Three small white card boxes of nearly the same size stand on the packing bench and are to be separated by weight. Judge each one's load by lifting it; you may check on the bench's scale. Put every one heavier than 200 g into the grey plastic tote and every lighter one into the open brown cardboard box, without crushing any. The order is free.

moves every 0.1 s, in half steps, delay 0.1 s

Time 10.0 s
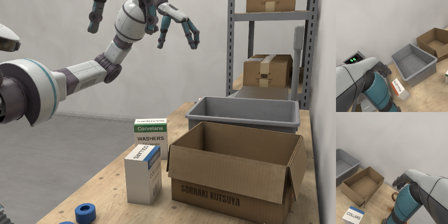C518 R476506431501600500593500463119t521487652i530630654m506630655e412511351 L510531584501600500407501536119t521513652i530370654m506370654e427562639

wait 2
L500502498
L501506494500502500500
L500510492498504500500
L501514487498504500500
L501518485498506502500
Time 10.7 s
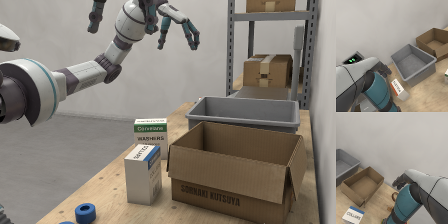C518 R476506431501600500593500463119t521487652i530630654m506630655e412511351 L510532583501600499407501538119t521514652i530370654m506370654e427563639

L502520481497506503500
L501524475496508501500
Re500500500 L500528471496510501500e505522497
L499532467495510503500e507528496
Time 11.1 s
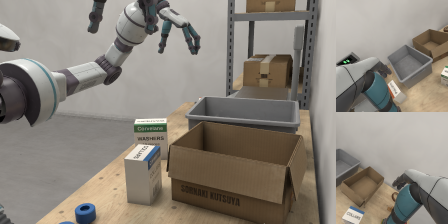C518 R476506431501600500593500463119t521487652i530630654m506630655e412511351 L511537578500600497410501543119t521514652i530370654m506370654e427566639

L500532461495512503500e507524496
L499536457495514503500e511522494
L496538452493516504500e509526494
L494540446491516504500e509532494
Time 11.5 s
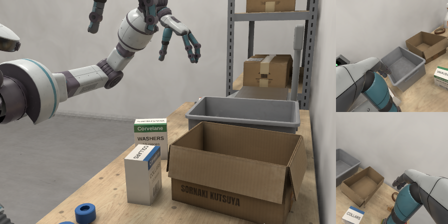C518 R476506431501600500593500463119t521487652i530630654m506630655e412511351 L510544570497600494414500551119t521513652i530370654m506370654e429571638

L493542440491518504500e514532491
L490542435491518504500e518532488
L487540429491520504500e518530488
L483542422489522505500e519532486
